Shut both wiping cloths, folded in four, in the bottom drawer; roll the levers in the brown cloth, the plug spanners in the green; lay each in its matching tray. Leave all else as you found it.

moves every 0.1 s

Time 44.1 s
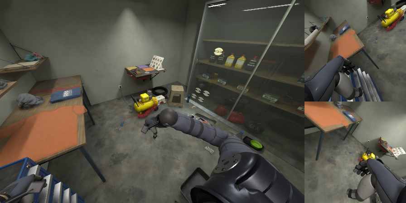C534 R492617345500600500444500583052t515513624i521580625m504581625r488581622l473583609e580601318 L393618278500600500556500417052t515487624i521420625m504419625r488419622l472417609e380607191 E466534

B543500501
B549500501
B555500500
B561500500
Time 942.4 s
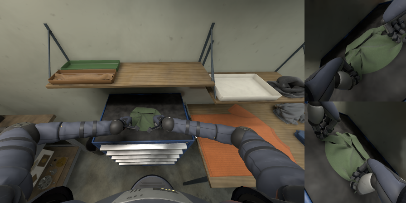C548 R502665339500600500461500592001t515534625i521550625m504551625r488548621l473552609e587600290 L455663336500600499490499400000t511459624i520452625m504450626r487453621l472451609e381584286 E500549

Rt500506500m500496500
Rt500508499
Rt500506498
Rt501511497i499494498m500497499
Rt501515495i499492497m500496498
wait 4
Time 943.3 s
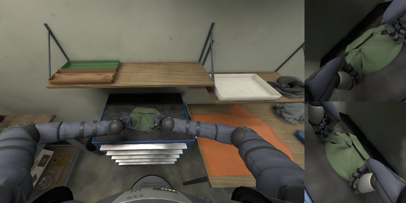C548 R502665339500600500461500592000t515536625i522549625m503548625r488547621l473549609e587600290 L455663336500600499490499400000t511459624i521452625m504450626r487453621l472451609e381584287 E500549

R501500500t501517494i498492496m501496498 L499496501501500500500t506475489
R501497500501500501500t503525491i498488495m501494497 L498492501502500500500t506474489i499514494e497494500
R501492501502501502500t503529488i498485493m501492496 L497488501503499500500t506474488
R501487501503501502500 L496486502503500500500
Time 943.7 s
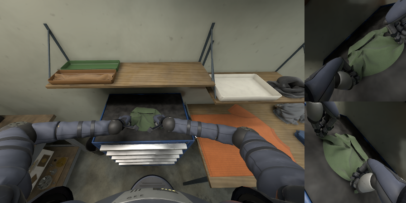C548 R502663338499600502462498593000t515537625i522550626m503548625r488547621l473549609e588600289 L454660336500600503491503400000t511458624i520452625m504450626r487453621l472451609e380582286 E500549

R500484501503501501500t503529488i498484493 L495484503503501500500t507474488
R500483503503502501500 L495483504504501500500
R501484506503503501500 L494485506504501500500
R502485507503503501500 L492486507503502499500
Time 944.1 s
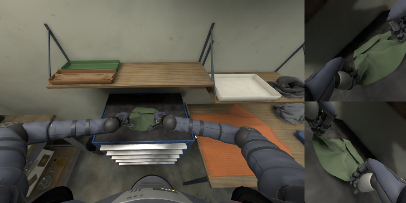C548 R502656340497600506465493593000t515538625i522550626m503548626r488547621l473549609e589599290 L451653339500600508489508401000t511458624i519452625m504450626r487453621l472451609e377579284 E500549

R502486509503503501500 L492485509502502499500
R501486509503504501500 L492486510503502500500
R500487510503504501500 L494487511503502500500
R500487511503503501500 L493487512503501500500
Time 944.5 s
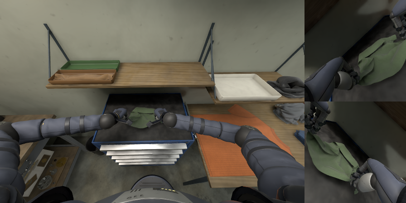C548 R503650345496599511470488595000t515538625i522550626m503548626r488547621l473549609e589598290 L448647343501599512486512402000t511459624i519452625m504450626r487453621l472451609e374575282 E500549

R500488512504503501500e500495505 L494488513504500499500
R501489512504503501500 L494490514504500499500e497493500
R501492511503502501500 L495491514504500500500
R501493511503502501500 L496493512504500500500
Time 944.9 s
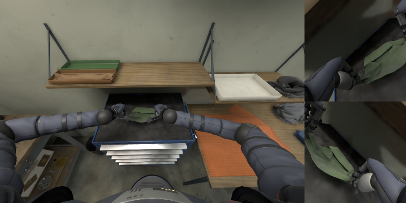C548 R503646350495599516474483595000t515538625i522550626m503548626r488547621l473549609e589596292 L446642349502598517486518403000t511459624i519452625m504450626r487453621l472451609e373572282 E500549

R501495509503501501500 L498494510
R501496507502501500500 L498496507502500499500
R501497504501501500500 L499498504
R500499501
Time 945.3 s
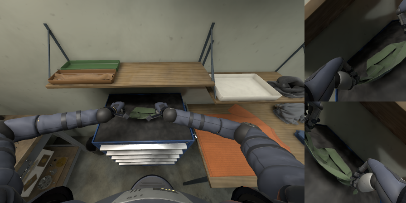C548 R503644353495598519475481595000t515538625i522550626m503548626r488547621l473549609e588596292 L445641352503598520486520403000t511459624i519452625m504450626r487453621l472451609e372572282 E500549

hold
hold
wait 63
R500496502501500500500 L500497502501500500500
R500493504502501501500 L499494504502500500500
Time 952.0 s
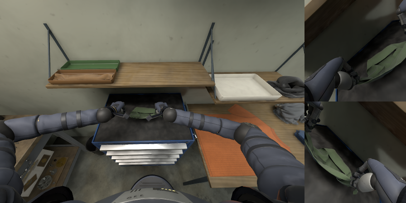C548 R503643353495598520476480595000t515538625i522550626m503548626r488547621l473549609e588596292 L445640353503598521486521403000t511459624i519452625m504450626r487453621l472451609e372572282 E500549

R500490505504501501500 L498491506504499500500
R500489506505502501500 L498490508505499500500
R500488509505502501500 L498489510505499499500
R500488510506502501500 L498489511506499499500
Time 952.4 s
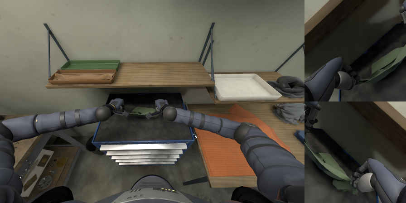C548 R503638357494596527478473594000t515538625i522550626m503548626r488547621l473549609e588596293 L444636357503596527488528405000t511459624i519452625m504450626r487453621l472451609e372572282 E500549

R500490511506502501500 L498490512506499500500
R500492511506503502500 L498492512506499500500
R501493512506503502500 L498493512506499499500
R502494512506502501500 L499495511506499499500
